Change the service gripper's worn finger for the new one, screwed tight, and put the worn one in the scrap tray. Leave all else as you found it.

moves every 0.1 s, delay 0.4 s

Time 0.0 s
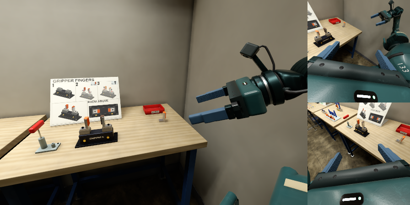C519 R528532328421545541542490590110e618562284 L435518274566532568571502430110e381570213 E461519

hold
E510507
E536523
E569543
E595559
E602564
E588555
E557536
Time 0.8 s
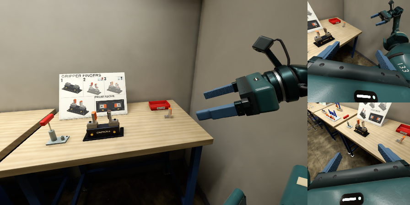C522 R536531325424545548549490587110e622561275 L439517279571532563566502425110e380569223 E466522

hold
hold
hold
hold
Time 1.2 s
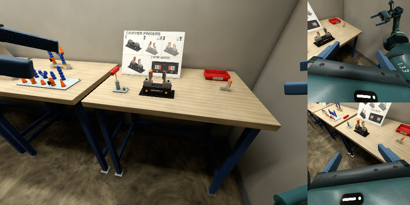C537 R572525305449545574579490560110e630556225 L464512301590532529530502405110e388564272 E489537

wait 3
B507500496
B518499489
B532499481
B543498475
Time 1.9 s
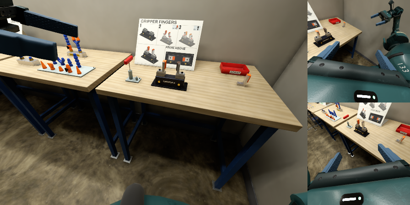C539 R576525301454545577583490556110e630555218 L469511303592532524525502403110e391563280 E492539

B552498470
B559497466
B562497463
B563497463
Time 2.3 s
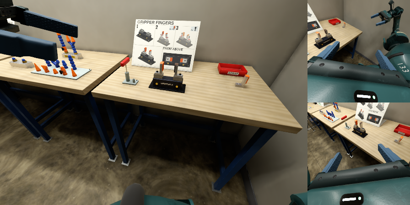C539 R576525301454545577583490555110e630555218 L469511303592532524525502403110e391563280 E492539

B561497464
B556497467
B550497470
B540498476
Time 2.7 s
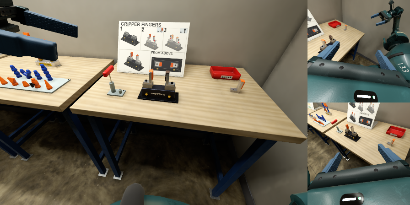C539 R576525301454545577583490555110e630555217 L469511303592532524525502403110e391563280 E492539

B528499483
B516500490
hold
hold
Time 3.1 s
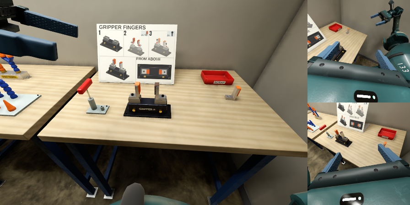C539 R576525301454545577583490556110e630555217 L469511303592532524524502403110e391563279 E492539

hold
hold
hold
hold
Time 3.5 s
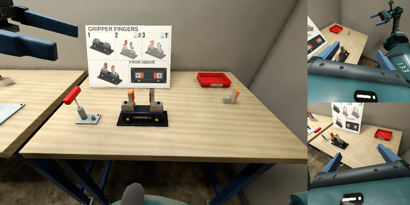C539 R576525301454545576583490556110e630555217 L469511303592532524524502403110e391563279 E492539

hold
R500496500e500496500 L500496500e500496500
R500490500e500490500 L500490500e500490500
R500483500e500483500 L500483500e500483500
R500477500e501478502 L500477500e500477501
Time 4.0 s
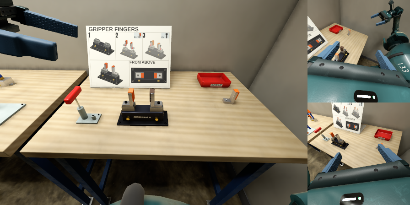C539 R576525301454545577583490556110e630555218 L469511303592532524525502403110e391563280 E492539

R500474500e502475504 L500473500e500474502
R500477500e501478502 L500477500e500477501
R500479500e500479501 L500479500e500479501
R500481500e500481499 L500481500e500482500
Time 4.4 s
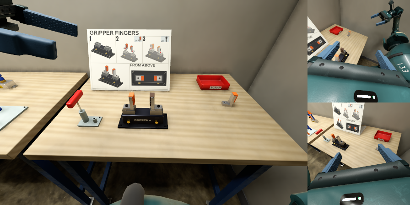C539 R576524301454545577583490555110e630556218 L469510303592532524525502403110e391564280 E492539

R500481500e500481500 L500481500e500481500
R500482500e500482499 L500482500e500482499
R500480500e500480500 L500480500e500481500
R500481500e500480500 L500481500e500481500
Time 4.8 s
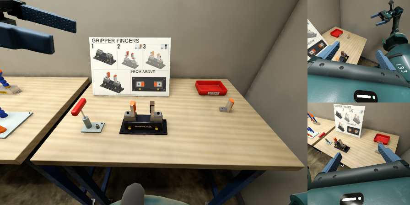C539 R576523301454545577583490555110e630555219 L469509303592532524524502403110e391562280 E492539

R500484500e499483498 L500484500e500484499
R500491500e497489495 L500491500e500491497
Le499497497
hold
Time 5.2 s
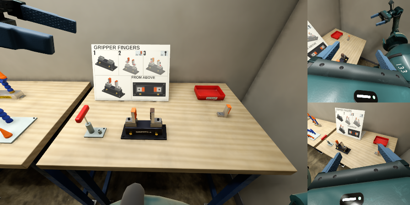C539 R576523301454545577583490555110e630555219 L469509303592532524525502403110e391562280 E492539

hold
hold
L499502501499499501460
L495511507495495504460
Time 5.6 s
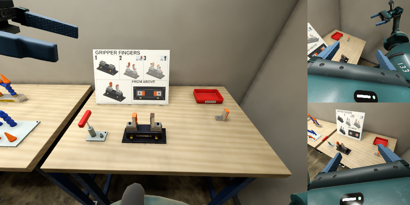C539 R576525301454545577583490556110e630555218 L469511303592532524525502403110e391563280 E492539

L490520513490490507460
L487525515488487509460
L486527515487486510466
L485527515487486511500
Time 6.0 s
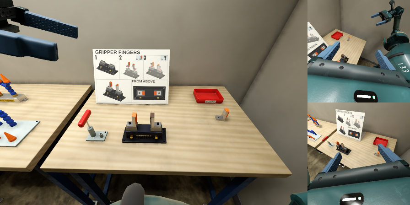C539 R576525301454545577583490556110e630555218 L468513305590535526528499404100e390563279 E492539

L485526516487486511500
L485526515487486510500
L486526514488486510500
L485527514488486510500
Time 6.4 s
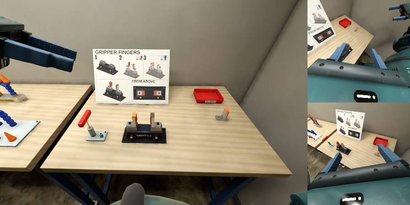C539 R576525301454545577583490556110e630555218 L463523310580550534545488411068e386561275 E492539

L485526515487486510500
L485526514487487510500
L486525513488487510500e501491503
L485526513487486511500e499487502
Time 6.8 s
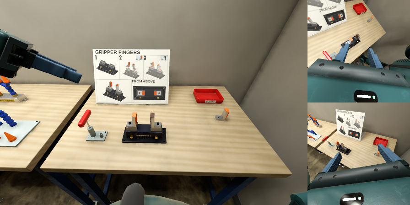C539 R576525301454545577583490556110e630555218 L457534317563568538564481426057e383557273 E492539

L484526513487486511500e498484501
L485525512487486510500e498483501
L485525512488486510500e499482502
L485524512488487510500e503485506
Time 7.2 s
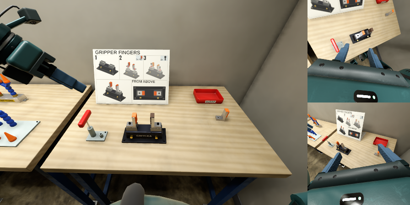C539 R576525301454545577583490556110e630555218 L450546323545583534581479445057e383555273 E492539

L485524512487487510500e505486508
L485525512487486510500e505485508
Re500499500 L485526511488486510500e506484508
L486527511489487510500e508487509
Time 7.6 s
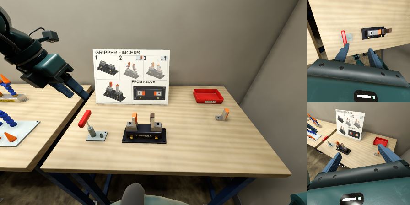C539 R576525301454545577583490555110e630555217 L443557329525594524593484467057e382547274 E492539

L488528510490488509500e509493510
L492528506493492506500e505496505
L496526502
L498515500499499500500
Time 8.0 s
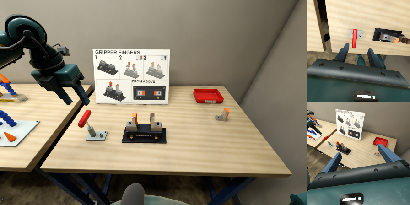C539 R576524301454545577583490555110e630555218 L436569335506600507600495492057e385539279 E492539

L500505500
hold
hold
hold
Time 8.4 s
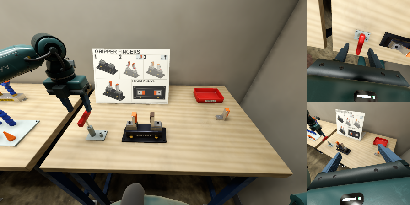C539 R576524301454545577583490555110e630554218 L434578336500600500600500499057e387538280 E492539

hold
L502510499502501501480
L503522499503501502500
L503528499503501502500
L502529500
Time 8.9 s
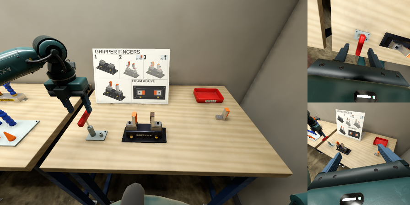C539 R576524301454545577583490556110e630554218 L434578336500600500600500500057e387539280 E492539

L501527500
L500524500501500500500
L499520500
L499516500
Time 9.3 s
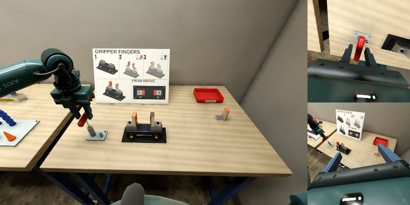C539 R576524301454545577583490556110e630554218 L435587336498600504600502498037e386542279 E492539

L500509501
hold
L500500500
hold
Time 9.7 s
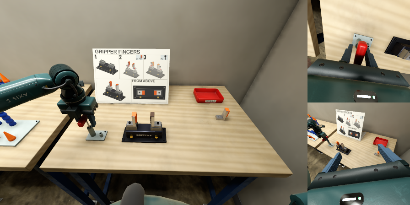C539 R576524301454545577583490556110e630554218 L435597337498600504600502498037e386546279 E492539

hold
hold
L500500500500500500464
hold
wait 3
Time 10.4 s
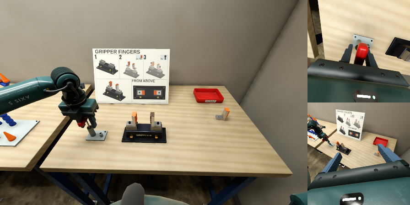C539 R576524301454545577583490556110e630554218 L435599337498600504600502498037e386547279 E492539

hold
L500495500
L501486499
L501475499
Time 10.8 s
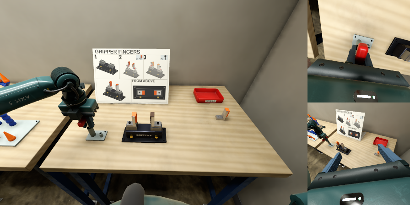C539 R576524301454545577583490556110e630554218 L435599337498600504600502498018e386547279 E492539

L501465499
L501457499
L501450500
L506451501499509500500
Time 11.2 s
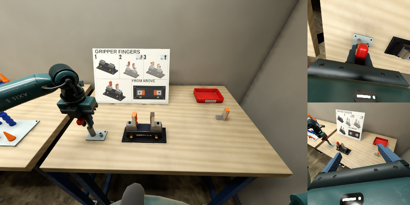C539 R576524301454545577583490556110e630554218 L435595336498600505600502498017e386546279 E492539

L516458501499525500500e512472510
L526470500499539500500e515473512
L533483500499548500500e518484515
L535493500499552500500e520490516
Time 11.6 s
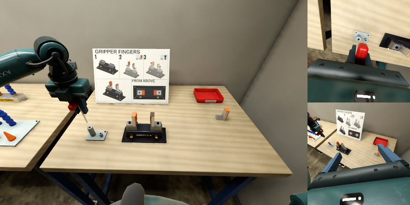C539 R576524301454545577583490556110e630554218 L436575336498600505600502497017e386539280 E492539

L535496500499554500500e520488514
L535495500499554500500e522491515
L536495500499554500500
L536496500499554500500e524495514
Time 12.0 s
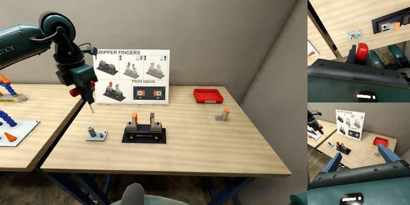C539 R576525301454545577583490556110e630555217 L448565336499600503580502440017e393531285 E492539

L536496500499555500500e527489513
L538497499499555500500e529491513
L539499499499555499500
L540501500500555499500
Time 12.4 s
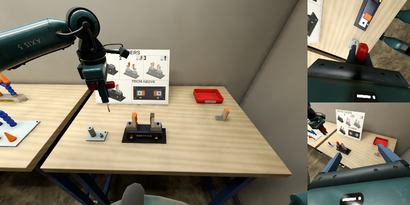C539 R576525301454545577583490556110e630555217 L463564336500600501511501401017e402527292 E492539

L541501501500555499500
L542501500500555499500
L541502500500554499500
L538506500501554499500
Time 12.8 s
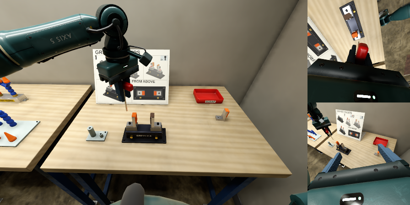C539 R576525301454545577583490555110e630555217 L480563335500600499435499424017e415524298 E492539

L533512500501551499500
L524519500500542499500
L512524500500530499500
L503524500500519500500
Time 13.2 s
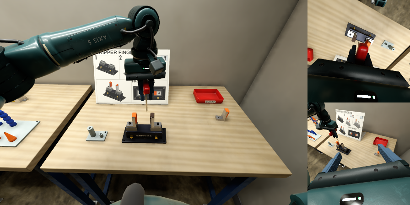C539 R576525301454545577583490555110e630555217 L497564336500600499400500495017e430526302 E492539

L500521499500513500500
L500514499500508500500
L499506500
hold
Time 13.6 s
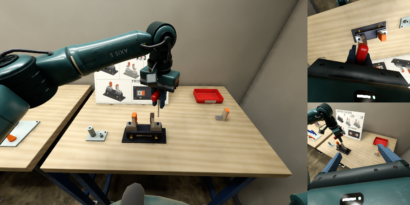C539 R576525301454545577583490556110e630555217 L506572336500600500413500549017e439531304 E492539

hold
hold
hold
L500505502501497500500
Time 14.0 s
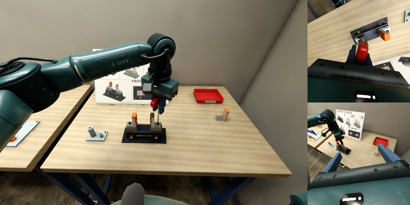C539 R576525301454545577583490556110e630555217 L506577335500600500418500557017e438534305 E492539

L500509503502494500500
L500508502502495500500
L500505501
L500506500
L500506500500496500500
L500504500500476500500
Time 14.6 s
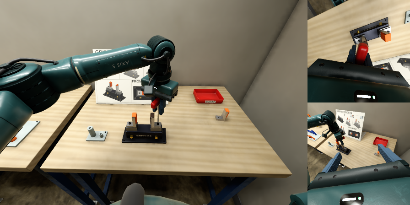C539 R576525301454545577583490556110e630555217 L506579336500600501415499553017e438535305 E492539

L500501500500454500500
L501501500500443500500
L501501500500441499500
L500501500500442499500
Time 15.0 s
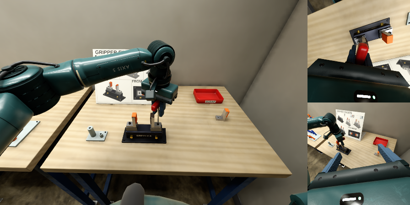C539 R576525301454545577583490556110e630555217 L506582336500600502413499550017e438536305 E492539

L500501500500442500500
L501501500500441500500
L500501501500442500500
L500501501500441500500
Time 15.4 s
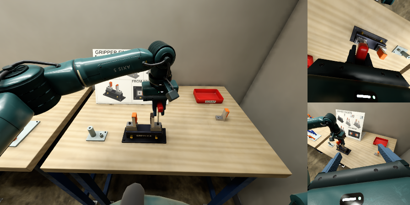C539 R576525301454545577583490556110e630555217 L506582336500600502403500476017e438536305 E492539

L500501501500441500500
L500501501500442500500
L500501501500441500500
L499501501500442500500
